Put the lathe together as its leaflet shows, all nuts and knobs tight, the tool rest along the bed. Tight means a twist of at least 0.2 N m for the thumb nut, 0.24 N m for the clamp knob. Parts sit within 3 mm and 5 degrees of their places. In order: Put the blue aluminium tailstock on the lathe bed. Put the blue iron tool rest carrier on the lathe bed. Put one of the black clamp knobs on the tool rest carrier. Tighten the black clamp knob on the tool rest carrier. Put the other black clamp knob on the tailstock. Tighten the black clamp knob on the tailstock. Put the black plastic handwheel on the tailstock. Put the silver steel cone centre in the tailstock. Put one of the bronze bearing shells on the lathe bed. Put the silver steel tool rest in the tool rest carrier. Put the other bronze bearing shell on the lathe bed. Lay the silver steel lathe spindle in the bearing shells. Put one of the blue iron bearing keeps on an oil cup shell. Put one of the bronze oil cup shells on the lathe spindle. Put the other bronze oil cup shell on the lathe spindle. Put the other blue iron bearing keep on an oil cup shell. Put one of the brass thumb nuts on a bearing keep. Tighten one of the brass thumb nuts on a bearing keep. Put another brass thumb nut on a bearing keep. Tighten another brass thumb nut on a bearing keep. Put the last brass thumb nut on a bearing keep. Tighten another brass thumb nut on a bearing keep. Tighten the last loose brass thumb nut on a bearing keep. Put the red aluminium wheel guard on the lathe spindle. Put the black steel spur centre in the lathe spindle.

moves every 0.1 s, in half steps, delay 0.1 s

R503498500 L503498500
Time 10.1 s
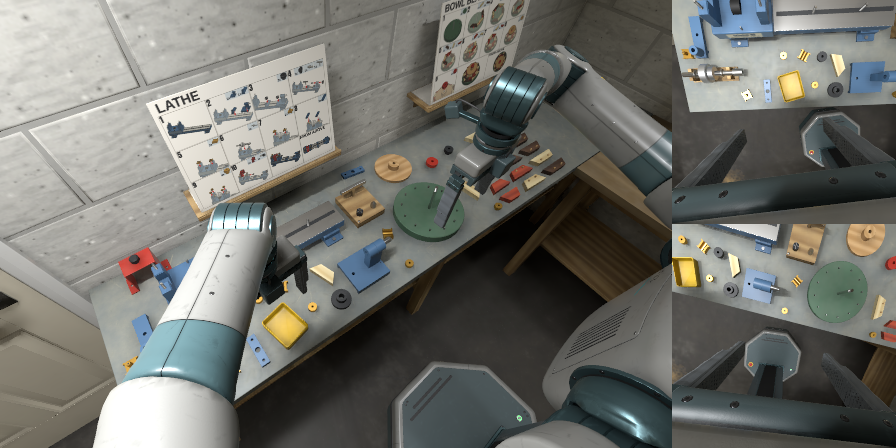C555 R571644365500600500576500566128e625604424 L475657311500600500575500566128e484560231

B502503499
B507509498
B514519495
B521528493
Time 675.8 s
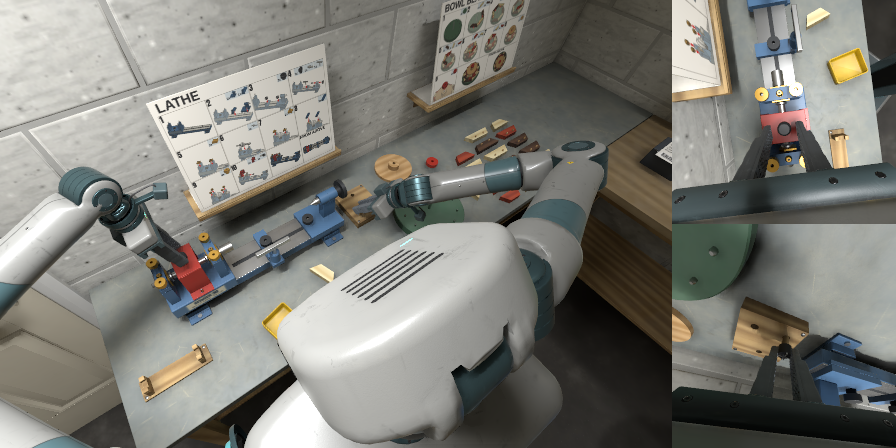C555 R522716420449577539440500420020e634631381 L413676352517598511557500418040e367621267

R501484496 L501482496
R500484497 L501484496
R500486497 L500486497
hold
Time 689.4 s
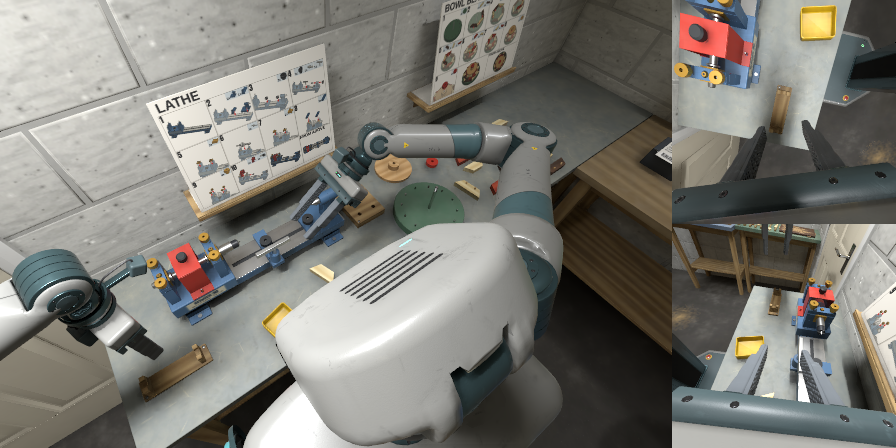C555 R486671367437564457443499582054e611631396 L413671299500600501582500443059e361613232

R624492491500498500504
R623498498
R621502504
R612504504
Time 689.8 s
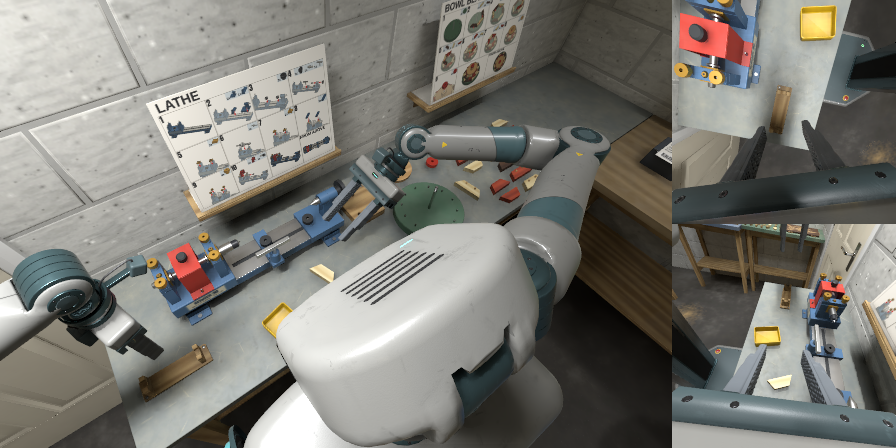C555 R506670367437564457443499582058e630625385 L413671299500600501582500443059e361613232

R600506507
R579504507
R556504506498498499504
R531502500
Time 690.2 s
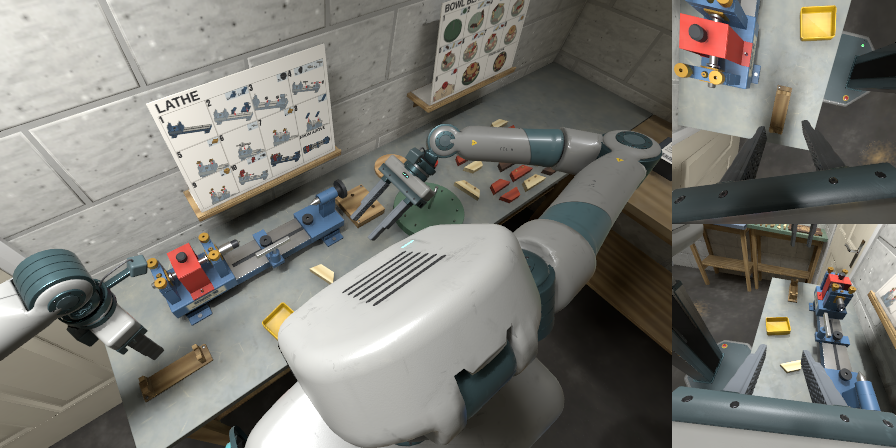C555 R522671368437564457443499582058e644618373 L413671299500600501582500443059e361613232

R514500499498500499497
R505500497500500500500
hold
hold
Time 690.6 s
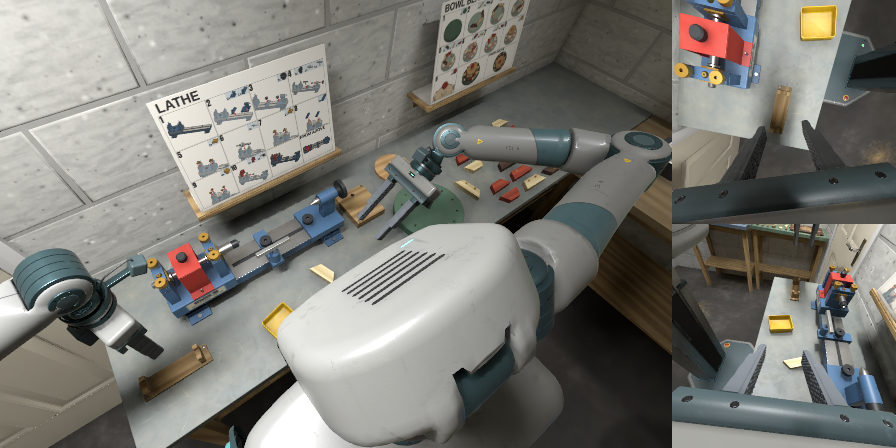C555 R524671368437564456442500582060e647616371 L413671299500600501582500443059e361613232

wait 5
R498498499
hold
hold
hold
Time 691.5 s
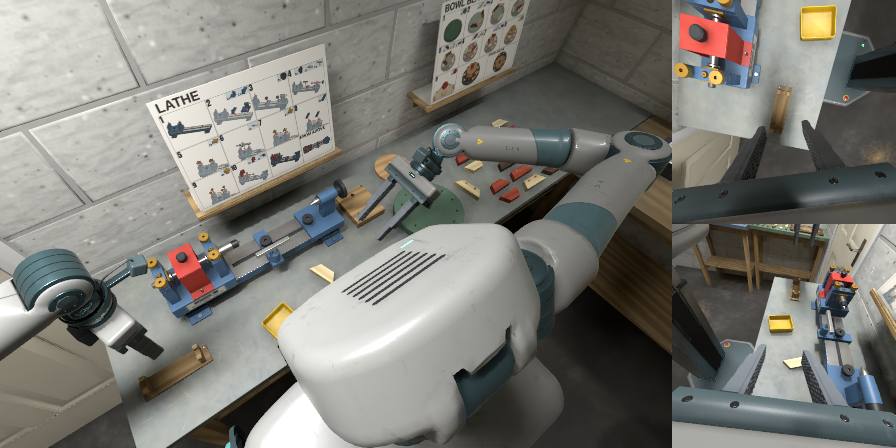C555 R524671368437564456442500582060e647616371 L413671299500600501582500443059e361613232

hold
hold
hold
hold
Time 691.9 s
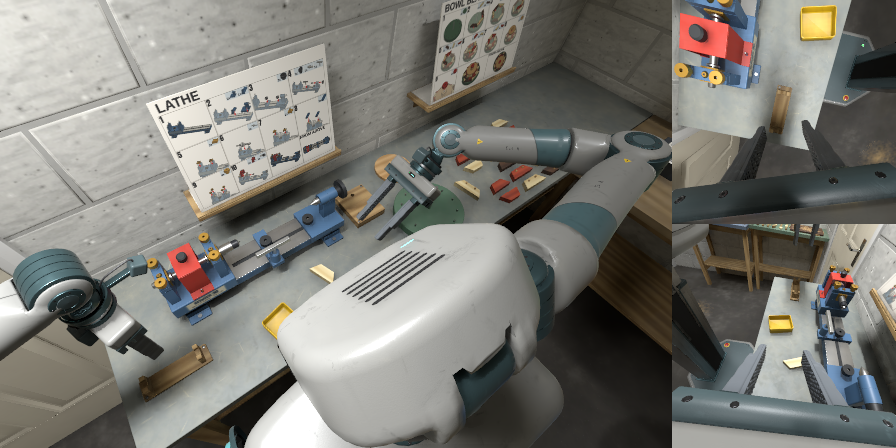C555 R524671368437564456442500582060e647616371 L413671299500600501582500443059e361613232

hold
hold
hold
hold
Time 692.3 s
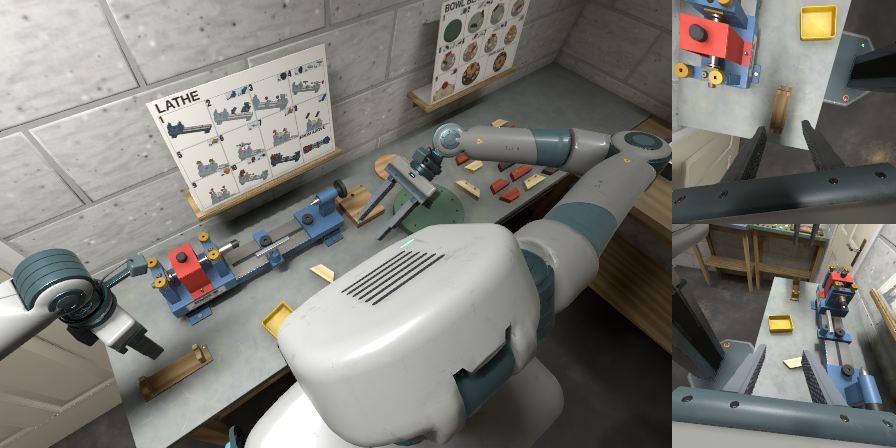C555 R524671368437564456442500582060e647616371 L413671299500600501582500443059e361613232

done
